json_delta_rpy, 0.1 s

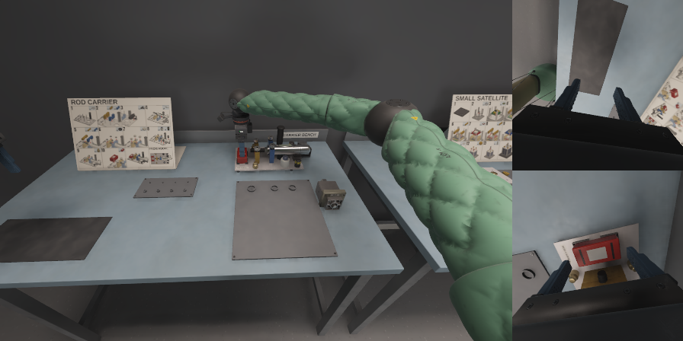R 912 64 66, 0 0 -100, 100 5 0, 101. L 527 638 215, 0 0 -100, 100 6 0, 62. Base. Head 0 38. Camera 149 6 536, 79 0 -62, 0 -100 0

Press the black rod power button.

{"right": {"position": {"x": -0.2, "y": -9.2, "z": 15.8}, "rotation": {"roll": 0.0, "pitch": 0.0, "yaw": 3.5}, "grip": 0.56}}
